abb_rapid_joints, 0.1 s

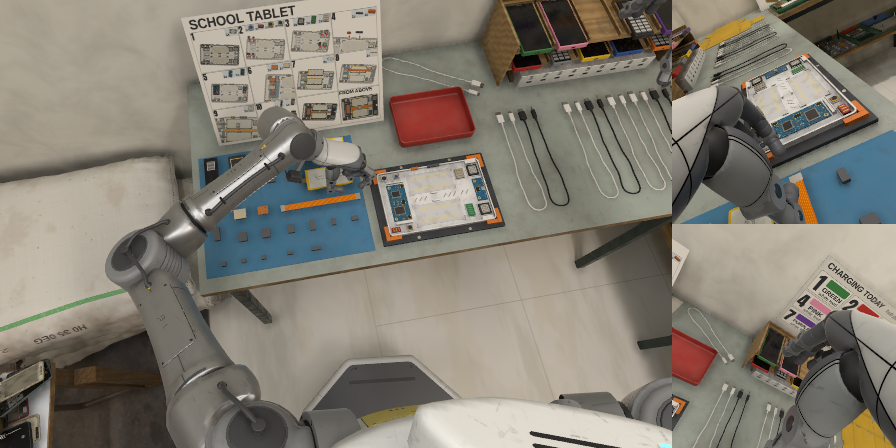R joints 82 81 -41 96 -95 92 -146, 592 -324 465, 0 0 -100, 100 0 0, 104, tips 9 -10 133, 25 112 135, 7 113 135, -11 113 131. L joints 50 44 -50 98 98 -64 -29, 590 83 53, -22 -13 -97, -14 99 -10, 17, tips 16 -28 122, 18 -74 124, 7 -47 80, -11 -44 71. Torso joints 731. Base. Camera 159 132 956, 36 -1 -93, -6 -100 -1
T_ROB_R: MoveAbsJ [82.4,81.1,-41.5,95.9,-95.3,91.8,-145.6], vmax, fine, tool0;
T_ROB_R: g_MoveTo 103.7;
T_ROB_R: Set_thumb [8.8,-9.9,133.1];
T_ROB_R: Set_index [24.9,112.2,134.9];
T_ROB_R: Set_middle [6.5,112.7,135.3];
T_ROB_R: Set_ring [-11.4,113.1,131.3];
T_ROB_L: MoveAbsJ [50.1,43.8,-50.1,97.8,98.3,-64.4,-29.2], vmax, fine, tool0;
T_ROB_L: g_MoveTo 16.8;
T_ROB_L: Set_thumb [15.9,-27.6,122.4];
T_ROB_L: Set_index [17.6,-74.2,123.9];
T_ROB_L: Set_middle [7.2,-47.1,79.9];
T_ROB_L: Set_ring [-10.8,-43.9,71.3];
Set_torso [731.1];
Set_base [0.0,0.0,0.0];

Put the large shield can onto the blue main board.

T_ROB_R: MoveAbsJ [82.5,81.0,-41.5,95.9,-95.4,91.8,-145.6], vmax, fine, tool0;
T_ROB_L: MoveAbsJ [47.8,48.4,-47.5,97.7,102.2,-67.4,-34.3], vmax, fine, tool0;
T_ROB_L: Set_thumb [16.4,-28.0,122.4];
T_ROB_L: Set_middle [7.2,-47.1,80.0];
T_ROB_L: Set_ring [-10.8,-43.9,71.4];
Set_base [0.0,-0.1,0.0];
